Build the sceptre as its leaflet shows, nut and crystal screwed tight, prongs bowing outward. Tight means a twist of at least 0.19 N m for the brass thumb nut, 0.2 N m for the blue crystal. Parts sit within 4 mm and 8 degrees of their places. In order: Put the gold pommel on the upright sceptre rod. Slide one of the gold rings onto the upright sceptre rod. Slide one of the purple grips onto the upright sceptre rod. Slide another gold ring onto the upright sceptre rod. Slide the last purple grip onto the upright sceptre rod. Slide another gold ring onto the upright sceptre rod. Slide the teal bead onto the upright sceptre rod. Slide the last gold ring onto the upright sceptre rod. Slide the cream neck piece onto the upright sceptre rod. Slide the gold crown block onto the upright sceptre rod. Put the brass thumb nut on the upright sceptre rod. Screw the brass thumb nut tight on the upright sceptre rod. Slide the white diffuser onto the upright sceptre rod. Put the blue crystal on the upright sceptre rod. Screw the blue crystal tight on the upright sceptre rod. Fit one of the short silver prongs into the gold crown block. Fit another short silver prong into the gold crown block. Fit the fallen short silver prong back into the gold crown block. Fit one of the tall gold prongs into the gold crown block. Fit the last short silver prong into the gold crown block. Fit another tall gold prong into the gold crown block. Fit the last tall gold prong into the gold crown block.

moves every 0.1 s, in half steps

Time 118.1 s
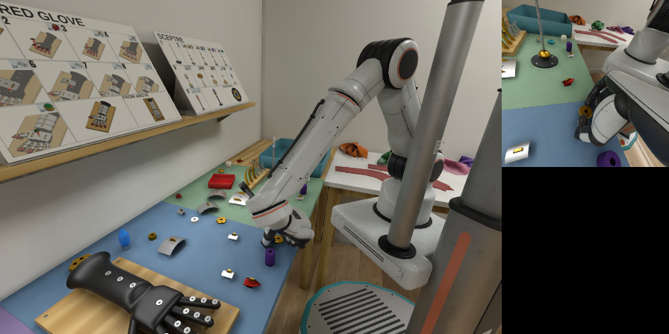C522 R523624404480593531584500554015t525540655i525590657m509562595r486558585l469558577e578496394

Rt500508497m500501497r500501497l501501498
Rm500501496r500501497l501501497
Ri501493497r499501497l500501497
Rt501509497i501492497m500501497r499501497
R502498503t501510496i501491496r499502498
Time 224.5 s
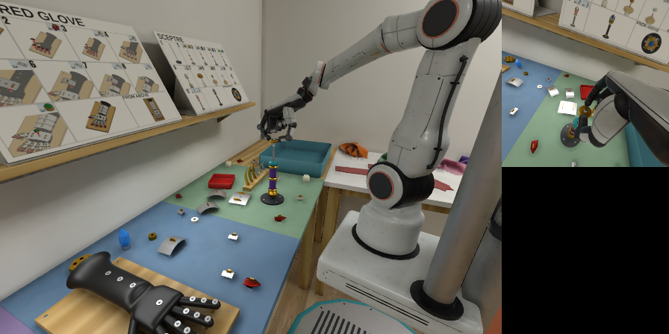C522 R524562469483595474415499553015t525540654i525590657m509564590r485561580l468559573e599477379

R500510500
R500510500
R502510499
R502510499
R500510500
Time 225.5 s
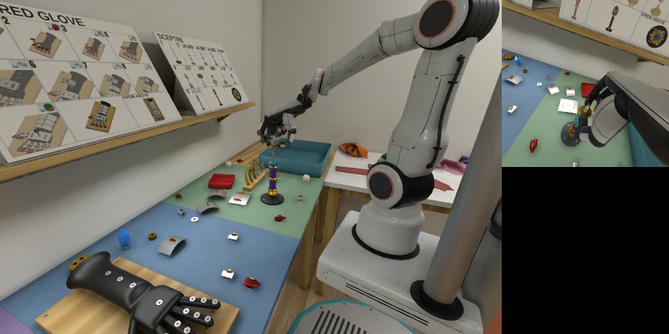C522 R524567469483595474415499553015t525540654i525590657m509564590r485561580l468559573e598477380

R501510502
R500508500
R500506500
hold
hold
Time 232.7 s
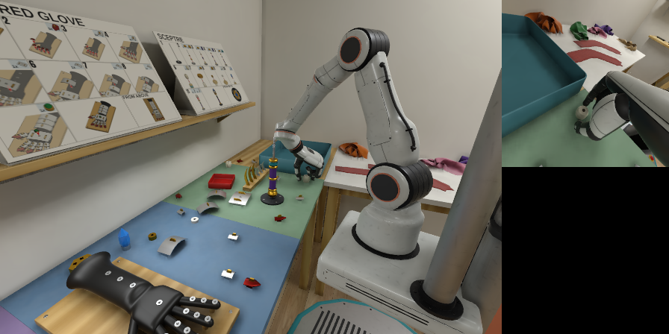C522 R570618510498597525600500506026t521533677i521599678m509562605r486557594l469556584e575487422

hold
Rt500506500i500494500
Rt500505500i500494500
Rt500504500i500494500
Rt500504500i500494500
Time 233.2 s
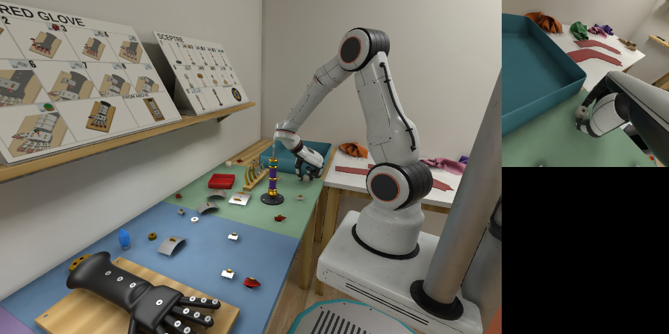C522 R570618510498597525600500506015t521541677i522592679m509561605r486557594l469556584e575487422

Rt500503499i500495499
Rt501510497i502489496m500500497r500500497l501500497
Rt501517495i502483494m500499495r500500496l501501496
Rt501518495i502483495r500500496
Rt501519495m500500495r500500496l501501496
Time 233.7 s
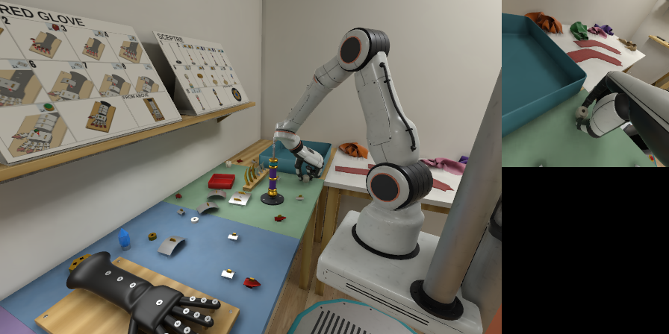C522 R570618510498597525600500506012t521541676i522589678m509561601r486557590l470557581e575487422

Rm500500495r500500496
Rt502518495i503483495r500501496l501501497
Rm500500496r500501496l500501497
Rm500500496r500501496l500501497
R498486497
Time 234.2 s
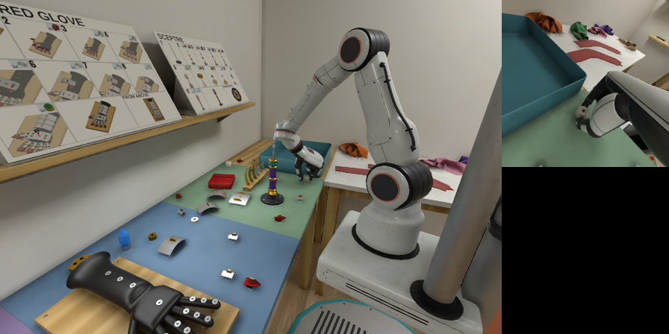C522 R570617510498597524600500506012t521542676i522590678m509561594r486558583l470558575e575487422

R490462490m500500496r499501496l500501497
R477436482
R465420473m500501497r499502498
R456416468498502501500
R452414466m500502499r500502499l500500499
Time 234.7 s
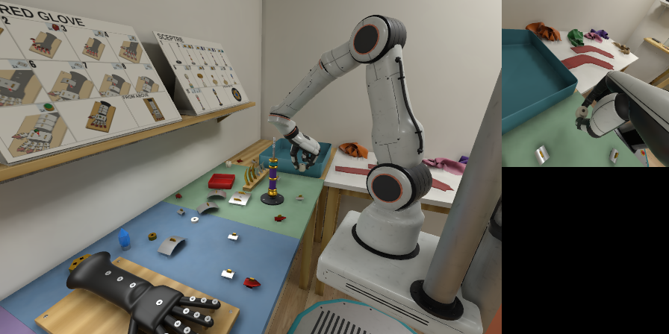C522 R561598504498597525600501505013t521542676i522590678m509562590r486560580l469559573e579482412

R452416466
R451416464500502500500
R450416463
R451418461498502501500
R450418460
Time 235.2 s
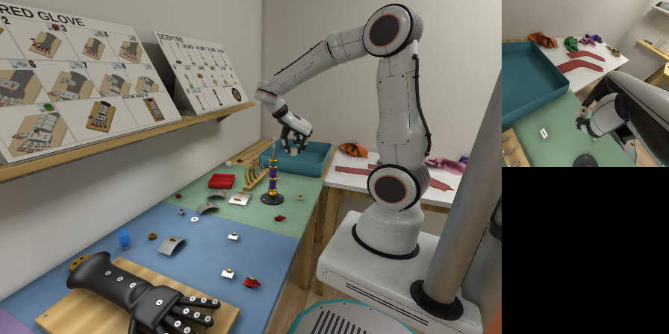C522 R548576494498597525600501504013t521542676i522590678m509564589r486561580l469559572e582479402

R449420458
R449422458
R449422455
R450424450
R449430445
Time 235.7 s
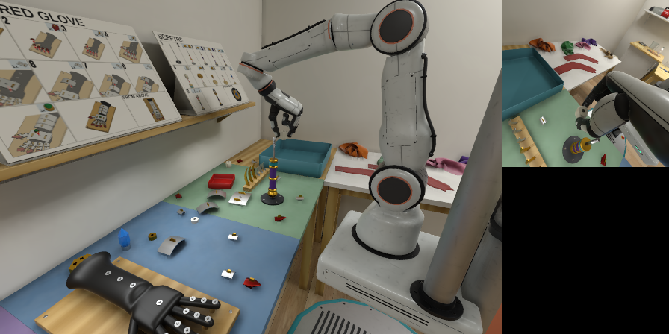C522 R534554481498597525600501504013t521542676i522590678m509564589r486561580l469559572e583478397

R453442443498498501500
R457454439
R468476447499496498500
R480502463
R491516482
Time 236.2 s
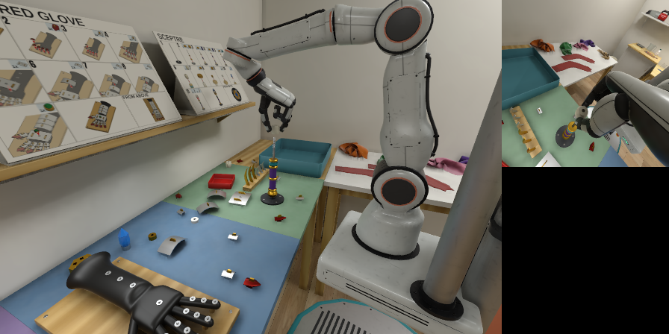C522 R525548468498597525600500506013t521542676i522590678m509564589r486561580l469559572e583478394

R498510494
hold
hold
hold
R500500500
R500502500
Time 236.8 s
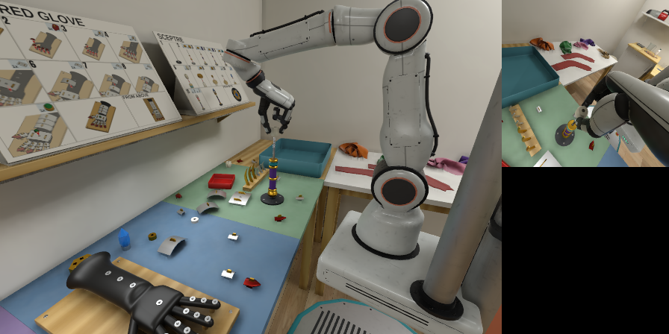C522 R525549468498597524600501506013t521542676i522590678m509564589r486561580l469559572e582478395

R501506502
R503510500
R502510499
R502508499
R502508499
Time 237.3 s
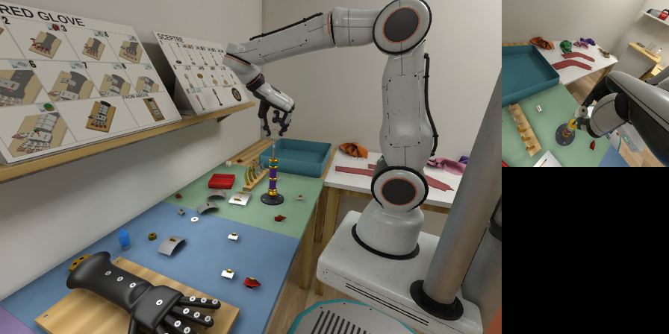C522 R525551468498597524600501506013t521542676i522590678m509564589r486561580l469559572e582478395

R503510500
R501510502
R501508502
R502508499
R502510499
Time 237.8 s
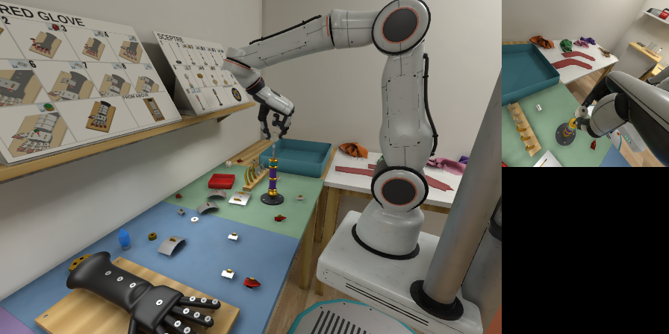C522 R525554468498597524600501506013t521542676i522590678m509564589r486561580l469559572e582478395

R502510499
R503508500
R503508500
R503508500
R502510499
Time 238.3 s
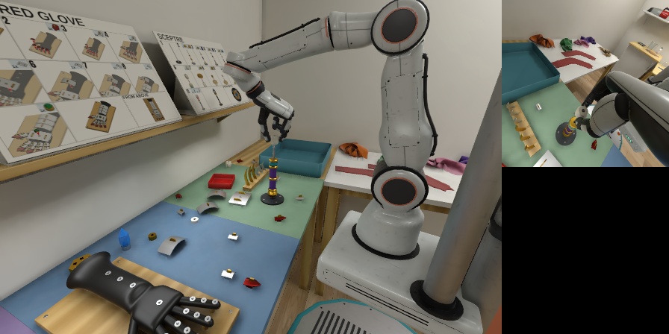C522 R525557468498597524600500506013t521542676i522590678m509564589r486561580l469559572e581478395

R500510500
R500508500
R503508500
R503508500
R503510500
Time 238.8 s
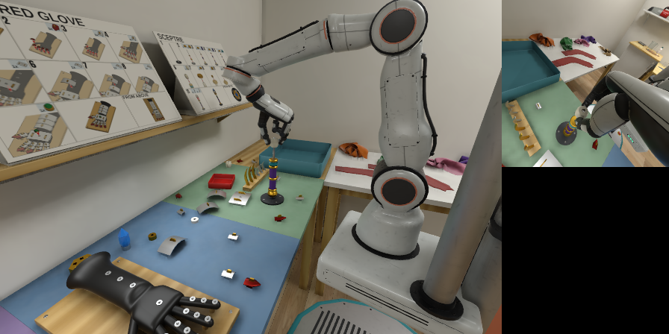C522 R525560468498597524600500506013t521542676i522590678m509564589r486561580l469559572e581479395

R502508499
R502508499
R502508499
R503498500
hold
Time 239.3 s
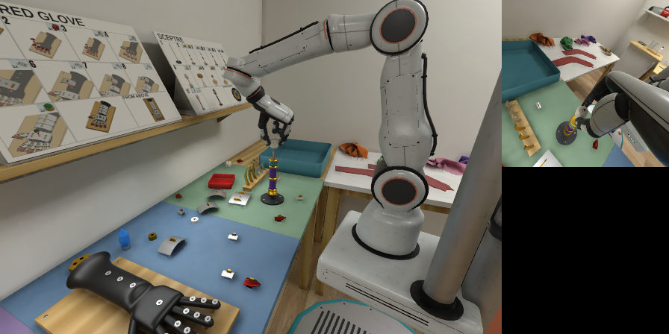C522 R525561468498597524600501506013t522542676i522590678m509564589r486561580l469559572e581479395

R501500502
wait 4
R500500500
R499502498
hold
R500502497
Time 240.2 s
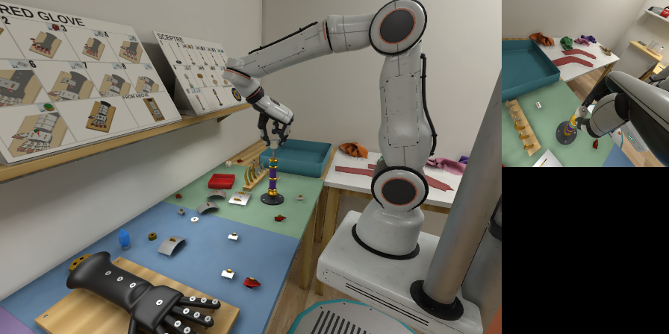C522 R525561468498597524600500506013t522542676i522590678m509564589r486561580l469559572e580479396

hold
R499502498
R500504500
R500506500
R500506500
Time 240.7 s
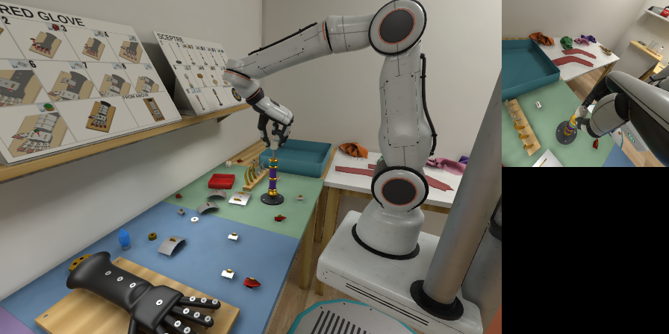C522 R524562468498597524600500506013t522542676i522590678m509564589r486561580l469559572e580479396

R500506500
hold
hold
hold
R502516499
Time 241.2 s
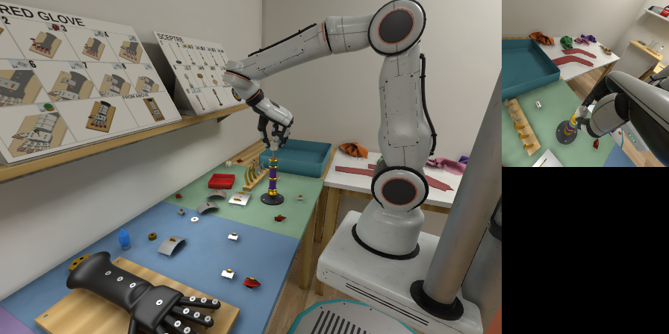C522 R524563468498597524600500506013t522542676i522590678m509564589r486561580l469559572e580479396

R500530500t502516496
R500536500
R500532500
R500526500
R500516500
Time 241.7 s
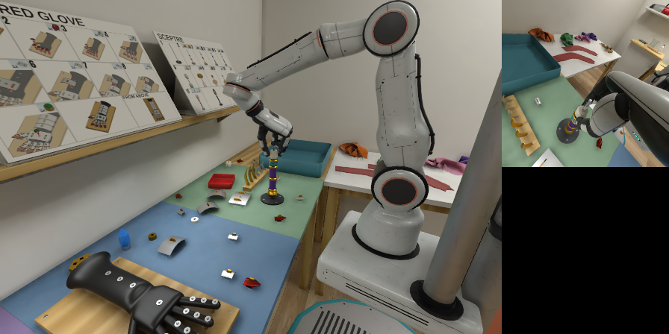C522 R524572468498597524600500506013t522543676i522590678m509564589r486561580l469559572e578479397

R502506499
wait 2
Rt501512497i502486496
Rt500504499i500495499
Rt500499500i500501500
Rt500499500i500501500
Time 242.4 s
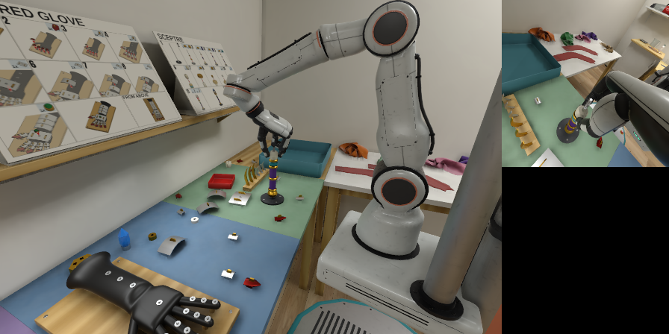C522 R524572467498597524600500506015t522541676i522592679m509564589r486561580l469559572e578479397

Rt500498500i500501500
Rt500498500i500502500
Rt500494500i500506500m500499502r500499502l500499502
Rt500489500i500512499m500501505r500496505
Rt500485500i500515499m500499508r500498508l501497507
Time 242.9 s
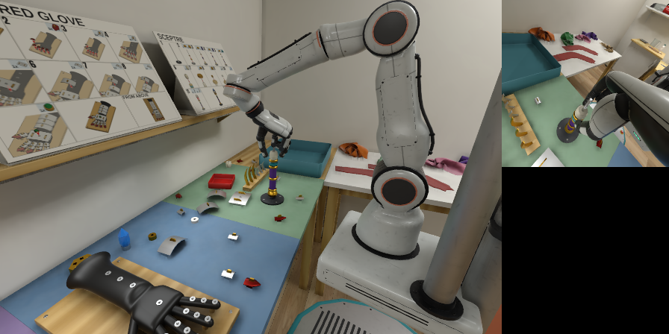C522 R524572467498597524600501506029t522532676i522601678m509564593r486558583l468558574e578479397

Rt500483500i500516500m499500509r500499506l501499505
Rt499489500m499500508r500500504l502497505
Rm500499507r500500503l501498504
Ri500501500m500499505r500500503l501498504
Rr500500503
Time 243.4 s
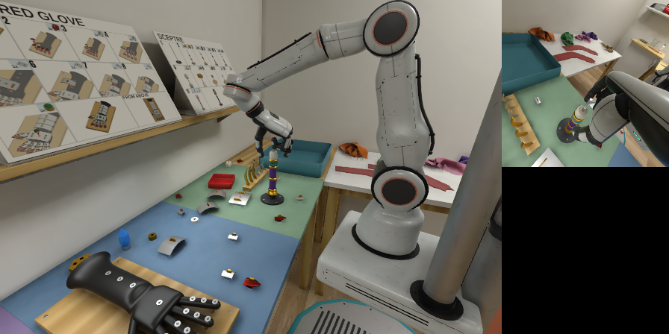C522 R524572467498597524600501506048t521519676i522614678m509562605r486558590l470554582e578479397

R502498496r500500503l500501502
R503496470r500500503l500501502
R501492442501496502500
R494494415506488501500
R482502402507476500500
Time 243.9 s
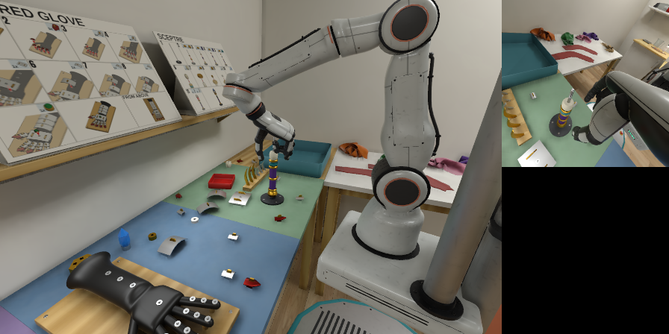C522 R523572453496596527599501513048t521519676i522614678m509562605r486558594l470555584e583478392

R462518406513460500500
R444530417515448504500
R430538430514442505500
R423538440509438506500
R418536446505440504500
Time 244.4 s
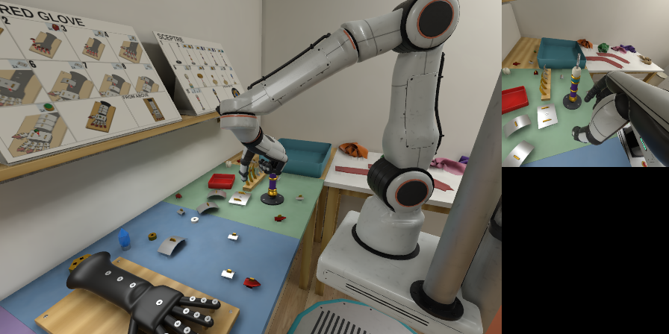C522 R505580434478592533581498559048t521519676i522614678m509562605r486558594l470555584e586477387

R414530452504446502500
R411528454504450499500
R408528456503454498500
R405528459504458495500
R404526462506462495500
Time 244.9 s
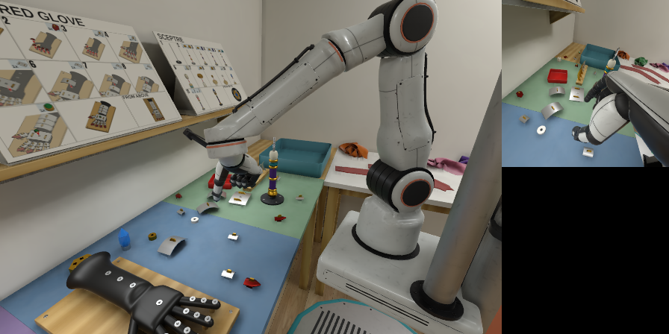C522 R479588421470591527549491587048t521519676i522614678m509562605r486558594l470555584e575479384

R401526461509466496500
R403526463512472496500
R401526464514474495500
R398526464514476495500
R398524466515480496500
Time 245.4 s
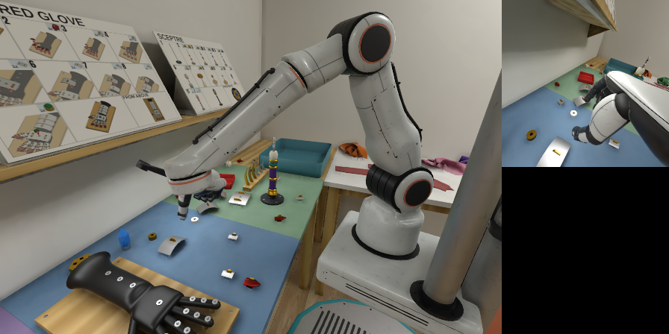C522 R452595411469590531526477594048t521519676i522614678m509562605r486558594l470555584e553488378

R399520468515482496500
R397514469512482496500
R396510470510482497500
R397504472508484497500
R396500470505484496500
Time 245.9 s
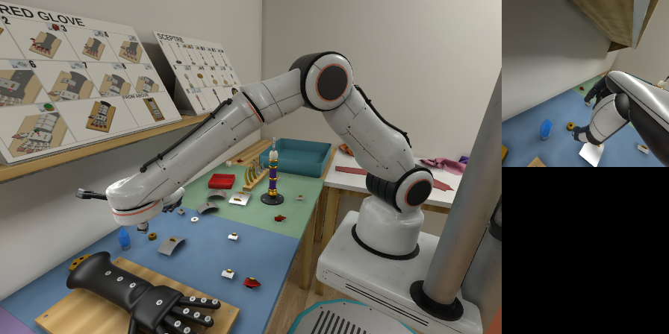C522 R424598402470589535511466594048t521519676i522614678m509562605r486558594l470555584e534504371

R397496469503482498500
R398496466499480498500
R401498461496480498500
R406502458494478499500
R414514452489468498500
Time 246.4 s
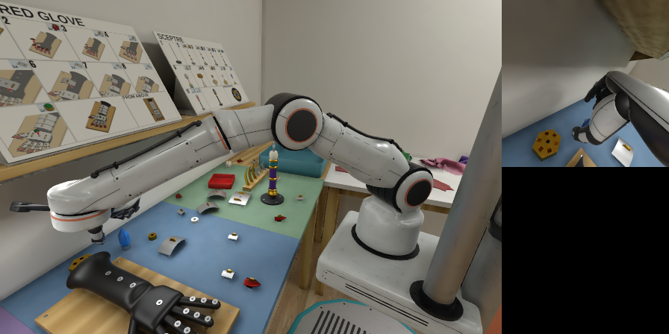C522 R397599390469591528493469595048t521519676i522614678m509562605r486558594l470555584e521522367

R426524451480458497500
R451532461475448494500
R474536475472444493500
R486536485474444492500
R492536489476446491500
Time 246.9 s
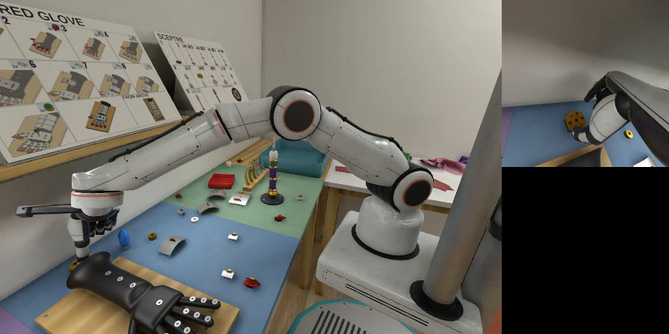C522 R387610379473596494447491584048t521519676i522614678m509562605r486558594l470555584e522519373

R495528494481456492500
R496518498486468495500
R498508501492484499500
hold
R501496504498498501500
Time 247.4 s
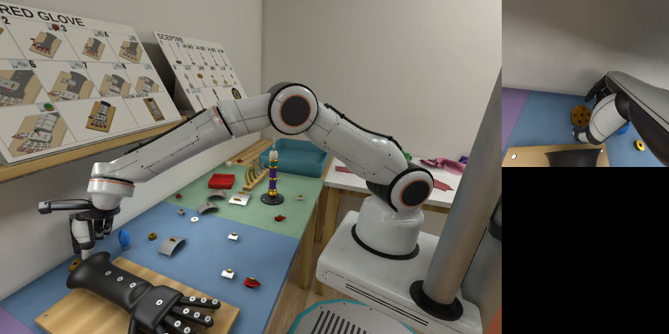C522 R386614377479596481432500573048t521519676i522614678m509562605r486558594l470555584e522517379

hold
hold
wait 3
R504496502
hold
hold
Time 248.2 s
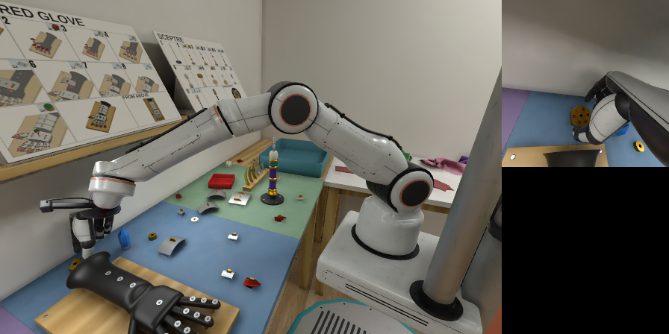C522 R386614378479596481431500573048t521519676i522614678m509562605r486558594l470555584e522517379

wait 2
R504502499
R504506499
R504508499
R504508499
R503508500
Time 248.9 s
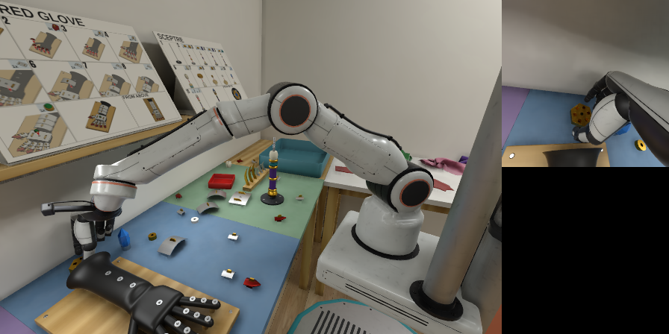C522 R387616377479596481431500573048t521519676i522614678m509562605r486558594l470555584e522517379

R503508500
R503508500
R503508500499502498500
R503508500
R503508500500500500500
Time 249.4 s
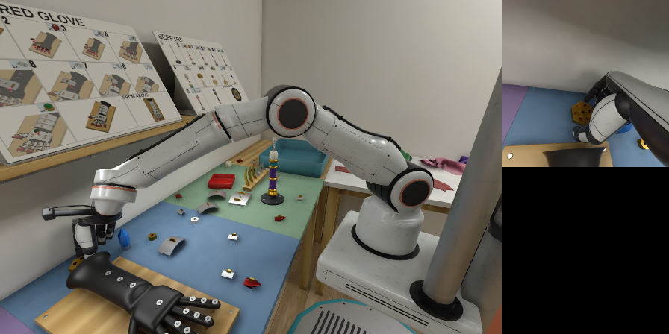C522 R387618377480596481432500573048t521519676i522614678m509562605r486558594l470555584e521519379

R503496500
Ri499500500
hold
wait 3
Rt500502500i500498500
Rt500505500i500495500
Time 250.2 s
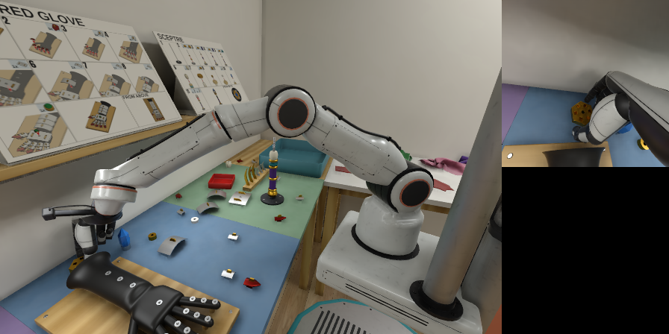C522 R387618378480596481432500573047t521520676i521613678m509562605r486558594l470555584e521519379

hold
Rt500505500i500494500
Rt500504500i500494500
Rt500504500i500494500
Rt500504500i500494500
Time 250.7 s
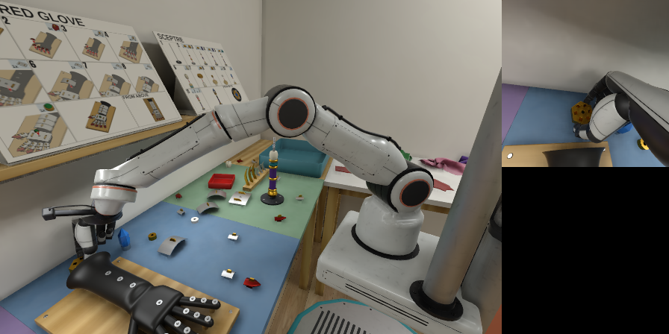C522 R387618378480596481432500573035t521527676i521605678m509562605r486558594l470555584e521519379

Rt500504500i500494500
Rt500499500i500498500
Rt501506499i501493498m500500499r500500499l501500499
Rt501513498i502487497m500500496r500500496l501501497
Rt501519497i502482496m500500495l501501496
Rm500500495r500500496l501501496
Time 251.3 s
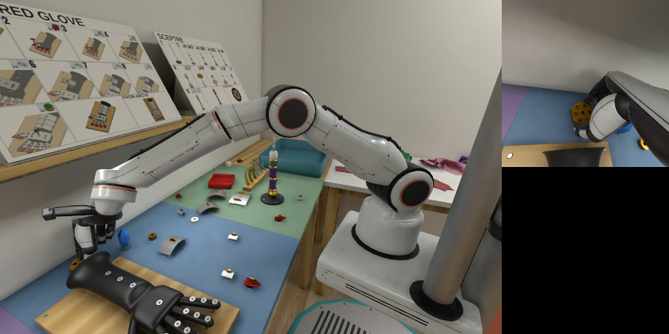C522 R387618377480596481432500573032t521528676i522602678m509562601r486558590l470556581e521519379

R503496500501502502500t501518497m500500496r500500496l501501496
R504480502508512504500m500500496r500500496
R505460504515524506500m500500496r500501496l500501497
R504448509523540510500m500500496r499501496l500501497
R506446515531552512500m500500496r499501496l500501497
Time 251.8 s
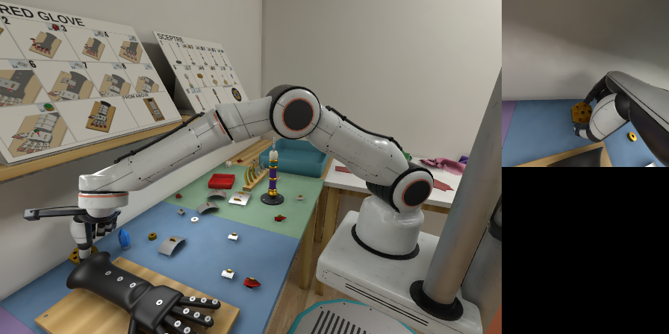C522 R387610380472596498450487586032t521528676i521602678m509562594r486558584l470558576e522518374

R518444521537552510500m500500496r499501496l500501497
R536442528538546507500
R560444537532532503500m500501497r500502497l500501498
R577450543524514499500
R585454547516500495500
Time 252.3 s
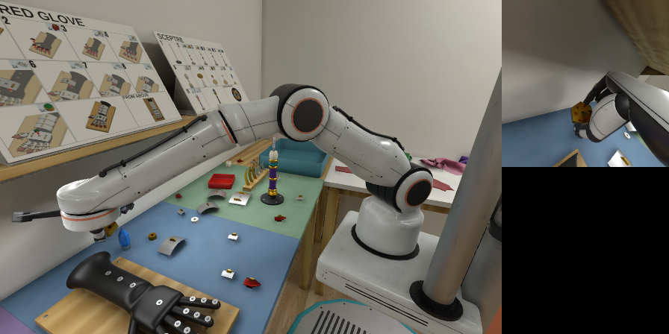C522 R401596391471591531476462589033t521528676i521602678m509563589r486560580l469559572e524518367

R589460546511494494500
R593464545507490492500
R597466547501484492500
R599466549497482490500
R599470546494480489500
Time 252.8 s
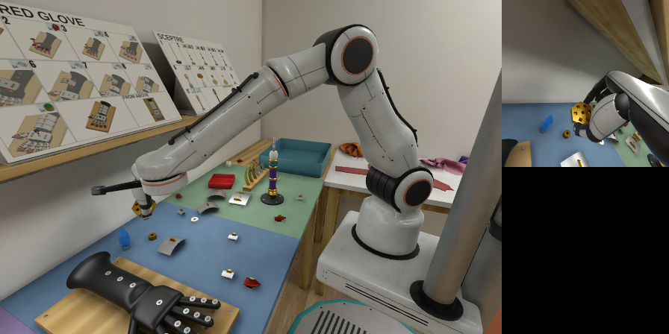C522 R423589402472591530463461584033t521528676i521602678m509563589r486560580l469559572e546493376

R597470547494478489500
R596470548492478489500
R595468551492478489500
R595466554490476490500
R592466556489474488500
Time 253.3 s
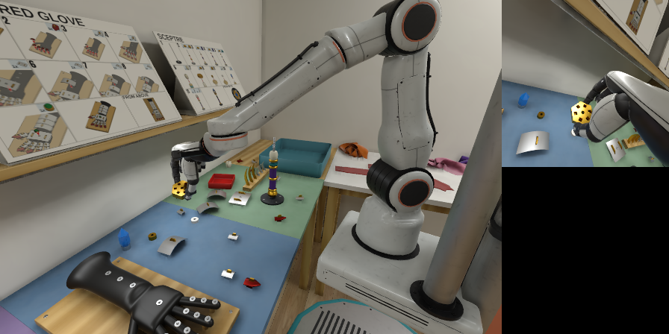C522 R451581416475596516439472574033t521528676i521602678m509563589r486560580l469559572e578479386

R590466558489474488500
R577468550490476490500
R564472542492480493500
R552476536495484494500
R545480531495486494500
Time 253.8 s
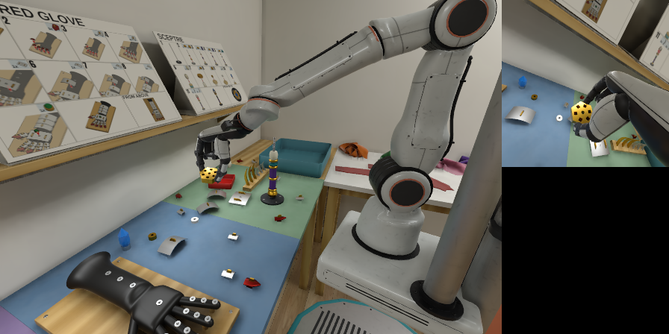C522 R470573427479598505424481562033t521528676i521602678m509563589r486560580l469559572e602477385

R539480529495486494500
R535482527496486495500
R534482525496488495500
R535484524496488495500
R534482525495486496500
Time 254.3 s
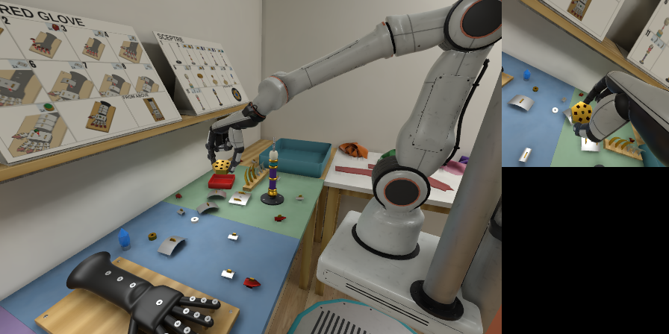C522 R479569434483599499416486552033t521528676i521602678m509563589r486560580l469559572e609478381

R536480528495484496500
R541478532496484495500
R546476535495482494500
R550472540494478495500
R557468547492474493500
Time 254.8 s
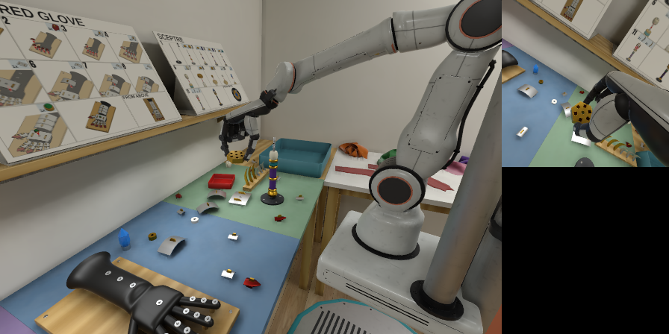C522 R491562443487599492407491537033t521528676i521602678m509563589r486560580l469559572e609478377

R565464554492470493500
R571460559491466494500
R577458563488466494500
R579458566487466492500
R576462565488466491500
